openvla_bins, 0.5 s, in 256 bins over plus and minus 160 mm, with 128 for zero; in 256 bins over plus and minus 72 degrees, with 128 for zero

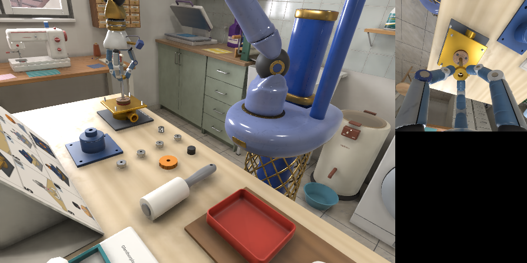R -270 -198 839, -7 88 48, -83 22 -52, 24, tips 0 -22 146, 18 9 146, -16 9 146. Base. Camera 410, 6 -88 -48

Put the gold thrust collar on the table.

129 120 123 128 128 128 18 128 128 128 128 128 128 128 128 128 128 128 128
